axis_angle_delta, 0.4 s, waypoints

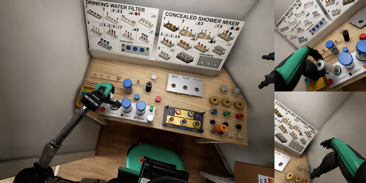R 585 -208 466, 21 0 -98, 98 0 21, 96, tips 15 -12 123, 21 106 124, 4 106 125, -13 107 122, -28 104 102. L 400 400 228, -7 -1 -100, -100 -7 7, 29, tips 15 -25 124, 24 -68 125, 6 -70 125, -10 -43 56, -22 -41 51. Base. Camera 204 191 1023, 30 9 -95, 25 -97 -1

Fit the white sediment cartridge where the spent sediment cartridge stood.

right position: 0.1 0.0 0.0
left position: -0.5 -0.1 -4.9; rotation: -0.02 -1.00 0.00 3.3; gripper: 1.4; thumb: 0.1 -1.4 -0.3; index: -0.1 0.7 -0.1; middle: 0.0 0.6 -0.2; ring: 0.0 0.0 0.0; little: 0.1 0.1 0.1
base: 0.0 0.0 0.0
